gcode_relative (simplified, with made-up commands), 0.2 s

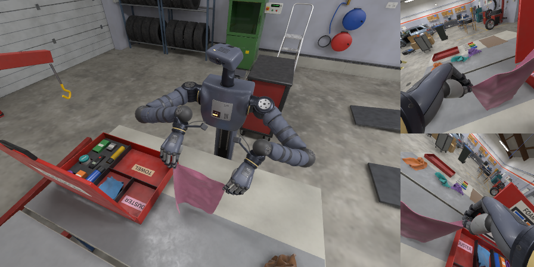R 587 -61 345, 26 1 -97, 97 3 26, 0, tips 15 44 122, 21 55 124, 4 54 125, -12 51 121, -28 54 109. L 571 170 288, 20 -42 -89, -98 -2 -21, 0, tips 13 -44 125, 21 -51 126, 4 -49 126, -13 -47 122, -28 -49 109. Base. Camera 1011 228 982, -69 -28 -67, -38 92 1

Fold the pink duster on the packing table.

T1 G91 G1 X0.3 Y-1.4 Z-0.8 A0.1 B0.0 C-0.9 S0.0
T2 G91 G1 X6.9 Y2.5 Z22.5 A5.3 B-1.2 C0.3 S0.0
